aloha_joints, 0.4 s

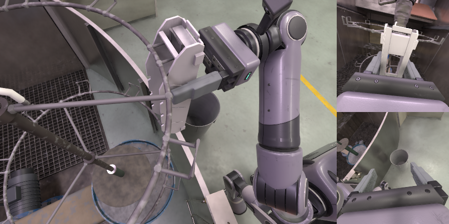R joints 135 54 -67 101 -61 90 31, 349 -187 1265, 54 53 -65, 62 -78 -13, 94. L joints 158 28 -130 55 -145 107 55, 381 520 1464, -2 100 1, 100 2 0, 56. Torso joints 267. Camera 232 584 1680, 40 -16 -90, -41 -91 -2
[2.761, 0.491, -2.266, 0.959, -2.531, 1.873, 0.956, 0.59, 2.360, 0.946, -1.177, 1.761, -1.057, 1.576, 0.543, 1.00, 0.267]

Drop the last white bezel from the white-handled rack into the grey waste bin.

[2.734, 0.407, -2.254, 0.795, -2.525, 1.814, 0.886, 0.49, 2.360, 0.946, -1.177, 1.762, -1.057, 1.576, 0.543, 1.00, 0.267]
